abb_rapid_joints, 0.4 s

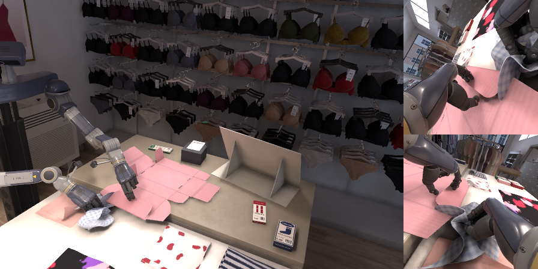R joints 36 59 -81 80 29 -43 64, 654 -88 -8, 25 38 -89, 97 -10 23, 0, tips 22 34 123, 28 50 125, 4 35 118, -10 43 56, -22 42 51. L joints 0 60 -35 51 24 -52 -13, 733 22 24, 34 10 -93, -77 60 -21, 46, tips 15 -19 123, 24 -80 126, 6 -81 125, -10 -40 65, -21 -39 58. Torso joints 516. Base. Camera 1460 -783 820, -40 82 -41, 88 46 7
T_ROB_R: MoveAbsJ [36.1,59.1,-80.9,80.1,29.5,-43.3,64.0], vmax, fine, tool0;
T_ROB_R: g_MoveTo 0.0;
T_ROB_R: Set_thumb [21.9,33.6,123.3];
T_ROB_R: Set_index [27.5,49.7,125.5];
T_ROB_R: Set_middle [4.4,34.9,118.4];
T_ROB_R: Set_ring [-9.8,42.8,55.9];
T_ROB_R: Set_little [-21.9,41.8,50.7];
T_ROB_L: MoveAbsJ [0.1,59.9,-35.2,51.0,24.4,-52.0,-13.3], vmax, fine, tool0;
T_ROB_L: g_MoveTo 46.5;
T_ROB_L: Set_thumb [15.1,-19.2,123.3];
T_ROB_L: Set_index [23.6,-80.0,125.5];
T_ROB_L: Set_middle [6.5,-81.3,125.3];
T_ROB_L: Set_ring [-9.5,-40.3,65.3];
T_ROB_L: Set_little [-20.8,-39.1,58.5];
Set_torso [516.1];
Set_base [0.0,0.0,0.0];

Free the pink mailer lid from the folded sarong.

T_ROB_R: MoveAbsJ [35.6,59.0,-81.4,79.4,28.6,-43.8,63.7], vmax, fine, tool0;
T_ROB_R: Set_thumb [18.3,57.6,112.9];
T_ROB_R: Set_index [18.8,33.8,118.1];
T_ROB_R: Set_middle [4.0,33.7,117.4];
T_ROB_R: Set_ring [-9.9,43.0,55.9];
T_ROB_R: Set_little [-21.4,41.2,51.1];
T_ROB_L: MoveAbsJ [0.2,59.5,-35.2,49.9,24.5,-51.0,-13.7], vmax, fine, tool0;
T_ROB_L: g_MoveTo 50.4;
T_ROB_L: Set_thumb [15.1,-14.3,124.0];
T_ROB_L: Set_index [23.6,-79.4,125.8];
T_ROB_L: Set_middle [6.3,-80.2,125.2];
T_ROB_L: Set_ring [-9.6,-40.3,65.5];
T_ROB_L: Set_little [-20.5,-39.1,58.5];
Set_torso [515.2];
Set_base [0.0,0.1,0.0];
